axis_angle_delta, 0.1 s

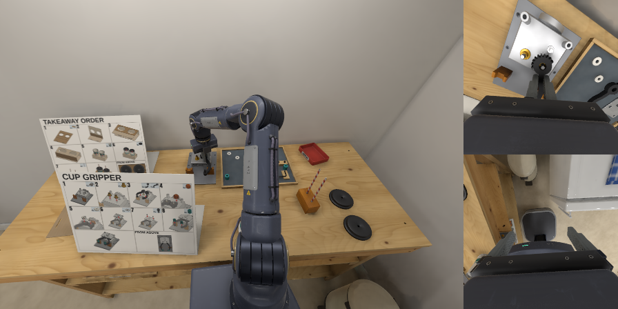R 373 -49 254, 0 0 -100, 0 -100 0, 110. L -80 682 72, 0 1 -100, 94 34 0, 10. Base. Head 84 45. Camera -20 83 687, 7 70 -71, 99 -11 0

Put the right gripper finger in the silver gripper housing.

right position: 0.0 0.0 0.0; rotation: 0.82 -0.51 0.27 0.1
left position: 0.0 0.0 -0.2; rotation: -0.29 -0.95 -0.07 0.5; gripper: 0.0
base: 0.0 0.0 0.0
